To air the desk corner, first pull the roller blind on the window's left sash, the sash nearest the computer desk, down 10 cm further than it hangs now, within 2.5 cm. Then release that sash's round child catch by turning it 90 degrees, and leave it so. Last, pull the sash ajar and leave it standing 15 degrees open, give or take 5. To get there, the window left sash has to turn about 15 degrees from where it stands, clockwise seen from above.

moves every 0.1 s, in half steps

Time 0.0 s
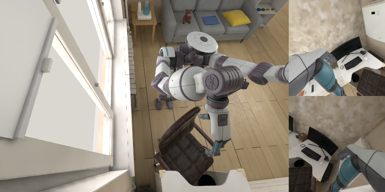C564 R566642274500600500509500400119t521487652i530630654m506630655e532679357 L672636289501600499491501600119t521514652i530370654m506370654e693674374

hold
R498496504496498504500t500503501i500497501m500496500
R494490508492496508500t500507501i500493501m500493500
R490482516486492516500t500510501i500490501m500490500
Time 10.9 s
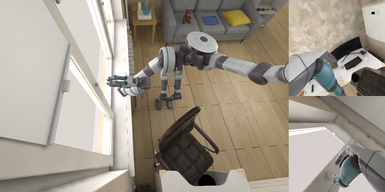C564 R450681357400500491502403474038t521529653i530587655m506587654e456800412 L672635289501600499491501600119t521514652i530370654m506370654e693674374

R446502485t501503500i500495500m500495500e496508522
R440502485i500495500e494508526
R442500491t500503500i500495500m500495500
R454500495t500503500i500495500m500495500
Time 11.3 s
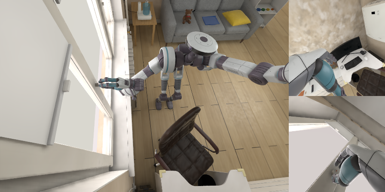C564 R438681354400500491502403474029t521532653i530581655m506582654e456801416 L672636289501600499491501600119t521514652i530370654m506370654e693674374

R468498497i500495500m500495500
R478500498t500503500i500495500m500495500
R486500498t500503500i500495500m500495500
R494500498t500503500i500494500m500495500
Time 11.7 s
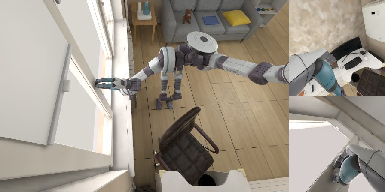C564 R433681353400500491502403474019t522535653i529575655m506576655e456803418 L672636289501600499491501600119t521514652i530370654m506370654e693674374

Rt500504500i500494500m500501500
R498502500i500494500m500501500
Rt500501500i500500499
Rt501509498i500492497m500494498
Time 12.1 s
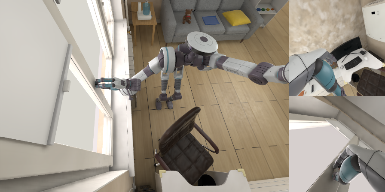C564 R433681353400500491502403474016t522538653i530572655m506577655e456803418 L672636289501600499491501600119t521514652i530370654m506370654e693674374

Rt502520494i500485494m501490497
Rt503528490i499479492m501488495
R500500500498500500500
R500500500490500500500i499481492m500488495
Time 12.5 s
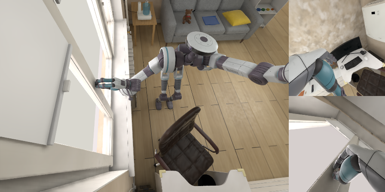C564 R433681353400500491502403475011t522540652i529569654m506575654e456803418 L672636289501600499491501600119t521514652i530370654m506370654e693674374

R500500502480500498500
R500498502468500497500t503527490m501488495e531518465
R500496502454500495500t503527490m502486495e541522451
R500498502440502495500
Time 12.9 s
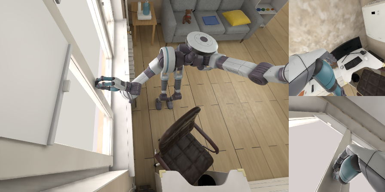C564 R433681353400500491499400504010t522541652i531567654m506575655e462807410 L672636288501600499491501600119t521514652i530370654m506370654e693674374

R500496502430502495500e565518419
R500496502428500495500
R500496504426500495500e560494417
R500496504426502493500
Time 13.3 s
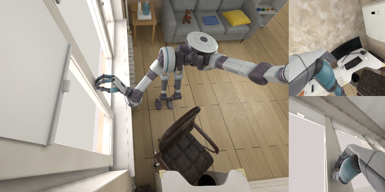C564 R433680354400500491495417555010t522541653i531567654m506574655e476809393 L672636288501600499491501600119t521514652i530370654m506370654e693674374

R500498504426502493500
R500498504428500493500e551464423
R500498504430500495500
R500498504436500495500
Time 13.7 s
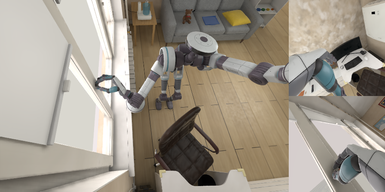C564 R433680354400499491492457590010t522540653i531567654m506574655e488802376 L672636289501600499491501600119t521514652i530370654m506370654e693674374

R500498502446500495500
R500498502462500495500
R500500502476500496500
R500500502488500498500
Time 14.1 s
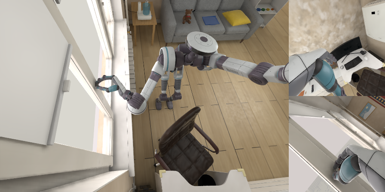C564 R433679355400500492492481598010t521540653i531566654m506575655e495795367 L672636289501600499491501600119t521514652i530370654m506370654e693674374

Ri498485494m500486494
hold
hold
R506502500500500500500
R516502500500502500500t506529489m502486493
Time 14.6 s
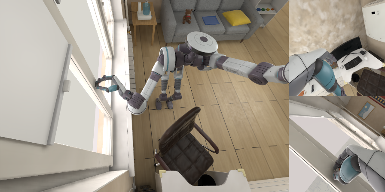C564 R433679354400500492492482598010t520540653i530566654m505575655e495794366 L672636289501600499491501600119t521514652i530370654m506370654e693674374

R532502501500504500500
R544502501500506500500e510500494
R558500499500508500500e514498490
R566500497500508500500e522498486
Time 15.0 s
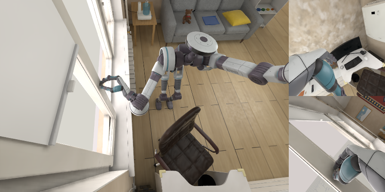C564 R441679355400500497497483598010t520540653i530566654m506575655e497794364 L671636289501600499491501600119t521514652i530370654m506370654e693674374

R570502495500508500500e526498484
R568502493500508500500e526496484
R560500493500508498500e524496484
R552500493500506498500e524496486
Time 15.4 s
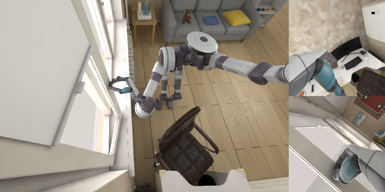C564 R455679354400500503503482598010t521540653i530566654m506574654e502793361 L672636289501600499491501600119t521514652i530370654m506370654e693674374

R542502493500506500500e530500487
R532502495t504522493i500490496m501489496e534502487
R522502496t501508498i500497499m500496499e526502490
R516500498500500500500t499500500i500501500m500501500
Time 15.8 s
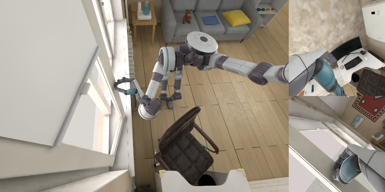C564 R462679352400500506506482598011t521539653i530566654m506574654e508793359 L672636289501600499491501600119t521514652i530370654m506370654e693674374

Rt499500500
Rt500500499i499501500m500501500
R500502500t500500499i499501500m500501500
Rt500498499i500503500m500503500
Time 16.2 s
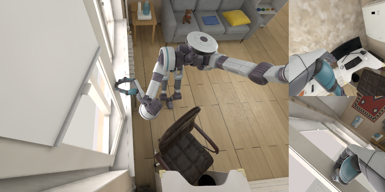C564 R463679352400500506506483598015t521537653i529568654m506576655e509793358 L672636289501600499491501600119t521514652i530370654m506370654e693674374

Rt500495500i500510500m500507500
R500500500t500499500i500511500m500502500
R510500498t500498500i500512500m500504500
R522500496t500496500i500509500m500505500
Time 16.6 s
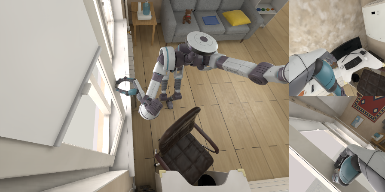C564 R464679352400500506506482598026t521534653i530579654m506581655e510793358 L671636289501600499491501600119t521514652i530370654m506370654e693674374

R540500493500496500500t500492501i500509501m500509500
R556500491500492500500t500490501i500509501m500510500
R568500491500482500500t500492500i500508500m500509500
R570500493500472500500m500504500
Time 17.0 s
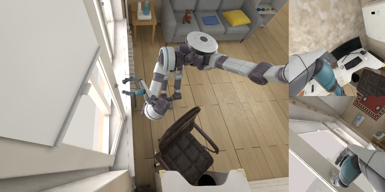C564 R475679350400500499499482598047t521524653i530590655m505592655e517794356 L672636289501600499491501600119t521514652i530370654m506370654e693674374

R562498495500472500500t500499500
R550498495500480500500i500501500
R534500497500488500500
R520502496
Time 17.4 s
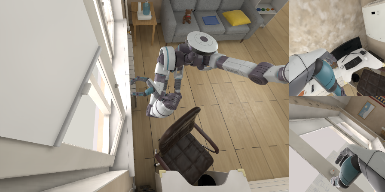C564 R486679349401500483484482597050t521523653i530593654m505593655e527796354 L672635289501600499491501600119t521514652i530370654m506370654e693674374

R510502496
hold
hold
hold
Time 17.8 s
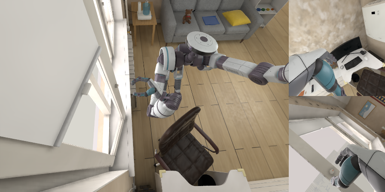C564 R488679348402500482483482597050t521523653i530593654m505593655e528796354 L672636289501600499491501600119t521514652i530370654m506370654e693674374

hold
hold
hold
hold
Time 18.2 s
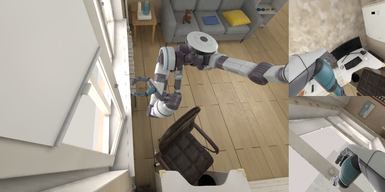C564 R488679348402500483483482597050t521523653i530593654m505593655e528796354 L672636289501600499491501600119t521514652i530370654m506370654e693674374

hold
hold
hold
hold
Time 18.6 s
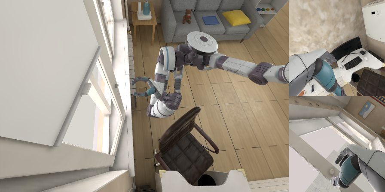C564 R488679348402500483483482597050t521523653i530593654m505593655e528796354 L672636289501600499491501600119t521514652i530370654m506370654e693674374

hold
hold
hold
hold
